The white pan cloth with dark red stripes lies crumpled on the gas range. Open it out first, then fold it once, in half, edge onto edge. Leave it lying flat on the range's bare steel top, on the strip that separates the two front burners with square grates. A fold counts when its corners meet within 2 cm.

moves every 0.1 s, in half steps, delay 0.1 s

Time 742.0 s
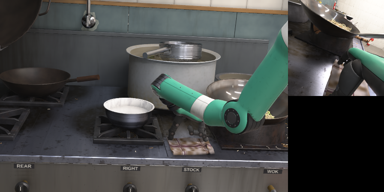C517 R556653635499598521600500504084t521486651i522626654m509555593

Ri499506498
Rt500502501
hold
Ri500501500
R500500500t500502500i501497501
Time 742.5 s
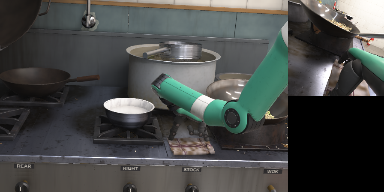C517 R556653635499598521600500504084t522489652i521631652m509555593

R500498500i501496501
R500498500t500502500i500496501
R500498500t500502500i500498501
R500486496t500502500
R500466491t500499500
R503460483t500498501
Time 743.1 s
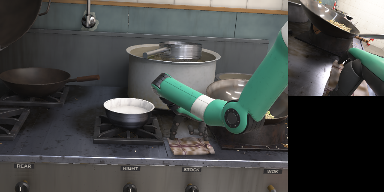C517 R556652634499598521600500504078t522492652i522627654m509555593

R505466475501498498500i500499500
R509478468503496499500t500503501
R509490464504496500500t500508501i500496501m500500499
R511498460504494500500t500502500i500496500m500499500
R513498457503494499500t500502500i500494501m500499500
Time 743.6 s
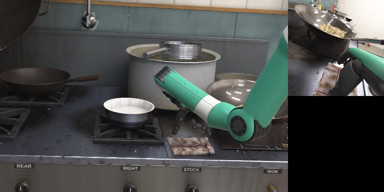C517 R557644627498597523600500507075t522494654i522624654m509555593

R513498457503494499500t500508502i500489502m500500498
R512500459505496498500t499504500i499497500m500501500
R512500459505496498500i499498499
R511498460504494500500i500501499
R509504464t500501499i500498499m500500501
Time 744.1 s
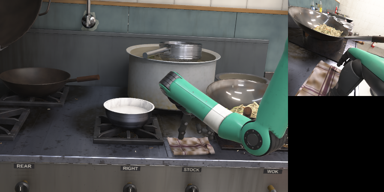C517 R560644615497596528599499512065t521500654i521615655m509555592

R506516469500498500500t500503500
R506526478500498500500t500502500i500497500
R502528488t500501500i500501500
R498524495
R499520497i500501500
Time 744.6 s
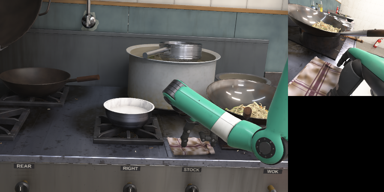C517 R562648608496596529599499515062t521501654i521613654m509555593

R501518498
R500516500
R502512501t500498500i500502500
R504506500
R504502500t500496500i500504500
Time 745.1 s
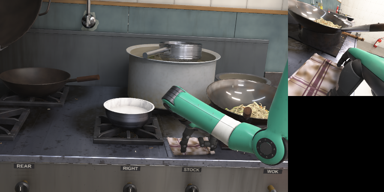C517 R562653608496596529599499515063t521501653i521614654m509555593

R504502500t500496500
R506502501t500494499i500505500
R506502501
R504502500500502500500t499494499i500504500
R504502500t499495500i500503500
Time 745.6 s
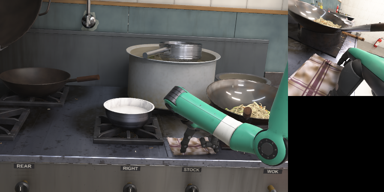C517 R564653608496596529599500515073t522495653i521621654m509555593

R504502500i500503500
Rt500498500
hold
Rt500501500
Rt500506501i500496501m500500498
R500500500t500510502i500491502m500499496
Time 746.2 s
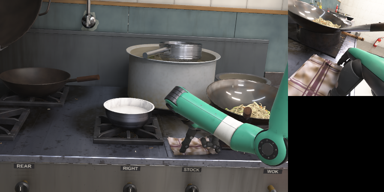C517 R564653608496596529599500514079t521490653i521623655m509555593

Rt500511502i500489502
R500500500t500507501i500493501m500500496
R500498500t499501500i500499500m500500496
R500488500i500503499m500500496
R500468500t500496499i500504499m500500496
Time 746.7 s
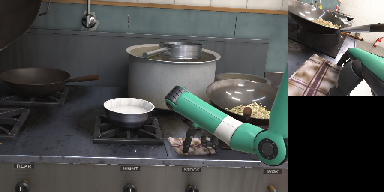C517 R564653608496596529599500514064t522500655i522614657m509554587

R497464501t500501500i500499500m500501497
R493478501t500506501i500494501m500501497
R491490500501502498500t500498499i500503499m500500509
R491496500t500499500i500502500
R488500500501502498500t500505500i500495500m500500504
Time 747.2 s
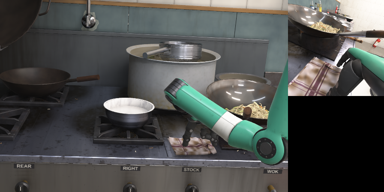C517 R563646608496596529599499514063t521501655i521614656m509554585

R488500500501502498500t500501499i500499499m500500503
R489498499501502498500t500499499m500500502
R491498500t500499499i500502499
R491500500501502498500t500502499i500497499
R489500499t500503500i500496500
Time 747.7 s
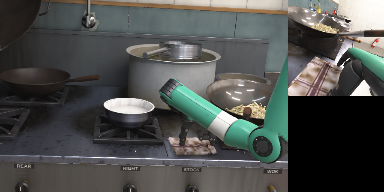C517 R560646608498595530599498512064t521501654i521615655m509554593

R488500500500502500500t500504500i500496500
R488498500500502500500
R488498500501502498500t500509500i500491500m500500498
R489500499501502498500t500503500i500496500m499500500
R492504498t500504500i500496500m500500501
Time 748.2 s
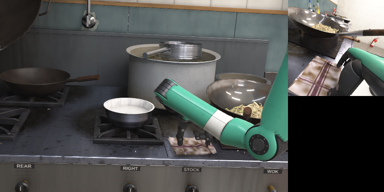C517 R557646608500595531599496510054t522507653i522607655m509554593

R494512499500502500500t500503500i500497500m500500501
R495520502t500509500i501490500m501500497
R497524501t500499500i500499500m500500499
R500522500t500499500i500503500m500500501
R500518500
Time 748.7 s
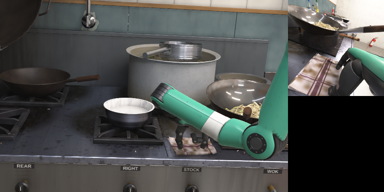C517 R556650607501595531600496509041t522515653i522598655m509554591

R503512499t500497500i500505500
R504506500i500504500
R506506501t499494500i500505500
R507506499t499493500i500504500
R509506500t499492500i500505500
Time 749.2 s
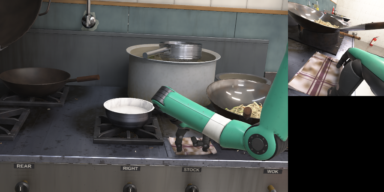C517 R556652608500595531600497509050t522510653i522607655m508554593

R509506500t498492499i500504500
R507506499t498491499i500506500
R507504499t498492499
R509504500t497491499i500505500
R508504502500500500500t497493499
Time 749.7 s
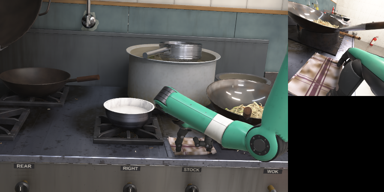C517 R558653608500595531600497509066t522499653i522614655m508554593

R506504501t497493499i500505499
R507502499i500504500
R507502499t499494500i500507500
R507502499i500508499
R507502499t499495499i500509498
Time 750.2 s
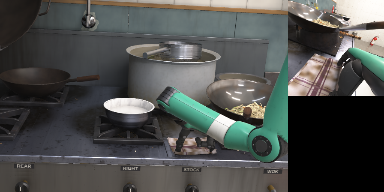C517 R560653608499595531600498509076t520490652i522619655m508554593

R509502500t499495498i500511497
Ri500504499
R504502500t500499499i500499500
R503502499500500500500t500501500
Rt500503500
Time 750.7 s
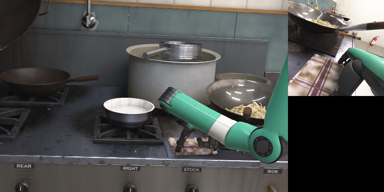C517 R562653608499595531600498509087t520484650i522628653m508554593

R500500500t501507502
Rt501509502
Rt501509503
Rt500507502
hold
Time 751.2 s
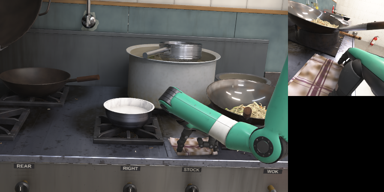C517 R562653608499595531600498509080t522491652i522627653m508554593

hold
Rt499502500
hold
hold
hold
Rt498502500
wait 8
Rt498502500
hold
hold
hold
hold
hold
hold
R501504494501500498500t498505502i500497501
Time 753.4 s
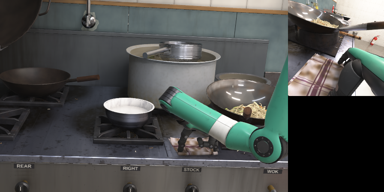C517 R562653608499595531600499509077t522493652i522627653m508554593

R502504485502502501500t498502500i500499500
R502504476504506500500t497502500
R501504473505506498500i500501500
R500504475505506498500i500501500
R501504478
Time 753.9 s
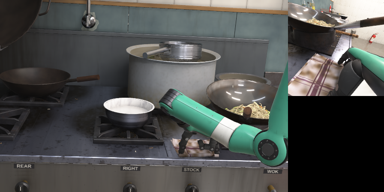C517 R562653603499594535600500505076t522494653i522626654m508554593

R502504480503502499500
R501504482
R502504485501502498500
R501502487
hold
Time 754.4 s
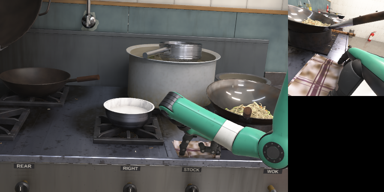C517 R562653598499593537600500502076t522494653i522626654m508554593

Rt498501500
hold
Ri499499500
hold
Ri499499500
Ri500498500
Ri500497500
Ri500496501
Ri500495501
Ri500494502
R500504500501498498500i501494502
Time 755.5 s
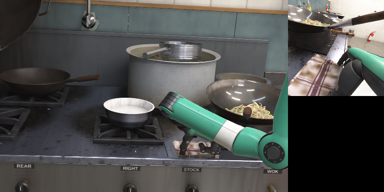C517 R562653598499593537600500502073t522494653i521621654m508554593

Ri500494501
Ri500494501
R498504499
Ri500496501
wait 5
Ri499499500
hold
hold
hold
Ri500499500
hold
hold
Ri499500500
Rt499501500
R500504504t498502501i499498500
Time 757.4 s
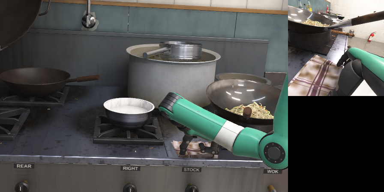C517 R562653598500593538600499502071t522494653i522616656m508554593

R499504513498498499500t499501500i499500500
R497504521496496500500t499502501i500499500
R496504523496494500500t499500500i500502500
R499504522496494500500t499501500i501500500
R499504522t500500499i501502500
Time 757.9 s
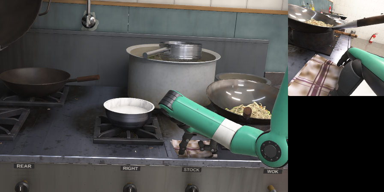C517 R562653602499594535600499506072t521494653i521617656m508554593

R496504523498496499500t500502500i500499500
R496504523498494499500t501500500i500501500
R499504518497494501500
R500502509t501500500
Ri500500499
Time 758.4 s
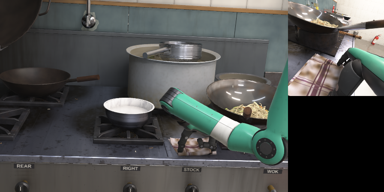C517 R561653607497595533600500510074t522493652i522619656m508554593

R499500502500500500500
R499488502i500501500
R499466502i500499501
R500456500500498500500t500500502i500501501
R500462500498492499500t500497501i500506499
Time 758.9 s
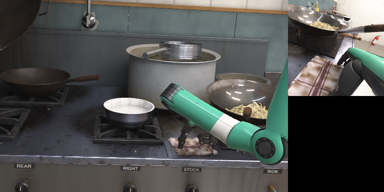C517 R561648607497595533599500510073t522493652i522619655m508554593

R500474500494486499500t499499500i499505499
R500486500492480498500
R500496500492476498500t500503500i500497500
R500500500492474498500t500505501i500494501m500500499
R500500500493472496500t500502500i500501500m500500499
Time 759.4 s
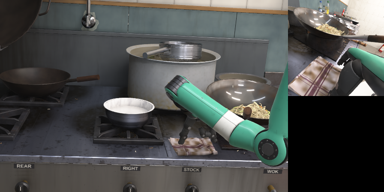C517 R561644607493596525596499528074t521493653i521620656m508554593

R499498502495472497500t500503500i500502499m500499500
R500498500493474496500t500503499i500503498m500500501
R500500500493474496500t500504500i500501499
R499500502493472496500t500504500i500499498
R500498500493472496500i500505499m500500499
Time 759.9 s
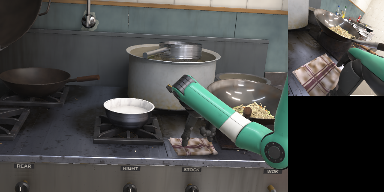C517 R561644607492598516585499552065t522499653i522614657m508554593

R500500500494474494500t500509501i500499500m500500497
R498500499494474494500t500503500i500503499m500500499
R498498499494474494500t500503500i500495499m500500501
R498498499496474495500t500501499i500495498
R498500499497474494500t500503500i500493499
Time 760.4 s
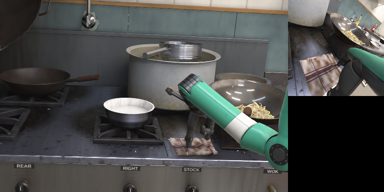C517 R561643606494600508569498573059t522505654i522614655m508554592

R498500499495472493500t500503500i500492500
R497500501495472493500t500504500i500495500
R500498500497474494500i500496500
R498498499497474494500t500507500i500496500
R498500499497474494500t500504500i500496500
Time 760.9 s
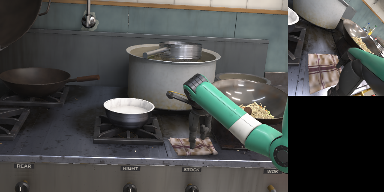C517 R561643606500600503547498588049t522510653i522604655m508554593

R498500499498474492500t500504500i500496500
R498500499498472492500t500504500i500496500
R497500498498472492500t500508500i500495500
R498498499499474493500t500504500i500495500
R498498499499474493500t500503500i500495500
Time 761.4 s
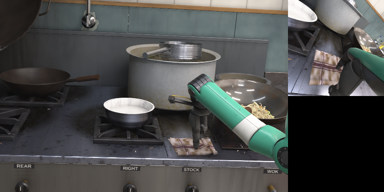C517 R560643606508600501522497598037t522519653i522597655m508554593

R498500496499474493500t500503500i500495500
R497500498499474493500t500508500i500495500
R497500498499472493500t500504500i501494500
R498500499501478494500t500504500i500496500
R501500498500490496500t500501500
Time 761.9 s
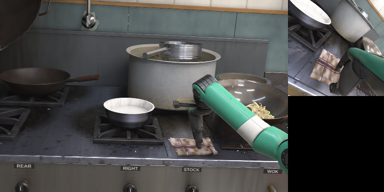C517 R560643605515599503496497600027t522525653i522589655m509554593

Rt501508499i501492499m500500498
R500500500t500503500i500499500m500501500
Rm500500501
R499502502t499496500i499506500m500500501
R500508504499498502500
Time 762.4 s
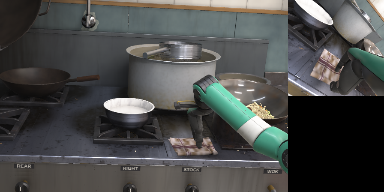C517 R560643605516599504494497600022t522529653i522587655m509555593

R501512507t500496500i500504500
R501512507499498502500t500496500i499504500
R501512507499498502500t500496500i499504500
R501514507499498502500t500495500i499504500
R501518507499498502500i500503500
